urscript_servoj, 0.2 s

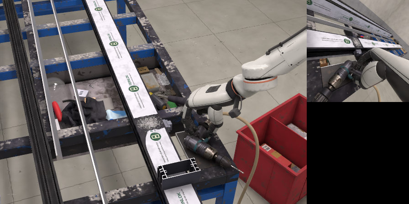R joints -67 20 117 -65 20 74, 329 534 23, 0 0 -100, 74 67 0, 24, tips 21 48 176, 33 92 178, 9 94 177, -14 61 79, -31 59 72. Torso joints 427. Camera -530 965 934, 73 -23 -64, -30 -96 1
servoj([-1.1655, 0.3427, 2.0460, -1.1336, 0.3427, 1.2974])
rq_move(211)
set_thumb([0.021, 0.048, 0.176])
set_index([0.033, 0.092, 0.178])
set_middle([0.009, 0.094, 0.177])
set_ring([-0.014, 0.061, 0.079])
set_little([-0.031, 0.059, 0.072])
set_torso([0.427])

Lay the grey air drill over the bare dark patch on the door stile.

servoj([-1.1628, 0.3126, 2.0419, -1.0447, 0.3629, 1.1915])
rq_move(239)
set_thumb([0.024, 0.074, 0.166])
set_index([0.032, 0.078, 0.174])
set_middle([0.008, 0.083, 0.173])
set_ring([-0.014, 0.062, 0.079])
set_little([-0.031, 0.059, 0.073])
